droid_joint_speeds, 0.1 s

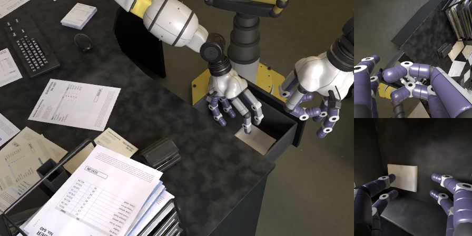R joints 115 10 -118 110 -94 39 36, 606 138 582, 18 40 -90, -36 -82 -44, 110, tips 29 -65 235, 29 71 235, -29 71 235, -29 -65 235. L joints 127 44 -106 79 -54 81 -34, 823 321 948, 16 -39 -91, 33 -84 42, 52, tips 29 -40 151, 29 -117 235, -29 -117 234, -29 -34 156. Torso joints 319. Camera 1645 353 1938, -56 -27 -78, -36 93 -6

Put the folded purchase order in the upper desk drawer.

[0.06, -0.05, 0.09, -0.11, 0.45, 0.29, -0.31, 0.38, 0.000, 0.000, 0.000, 0.000, -0.015, 0.001, 0.000, -0.016, 0.001, 0.000, 0.000, 0.000, 0.00, 0.00, 0.00, 0.01, 0.00, 0.00, 0.00, 0.74, 0.000, 0.000, 0.000, 0.000, 0.000, 0.000, 0.000, 0.000, 0.000, 0.000, 0.000, 0.000, 0.000]
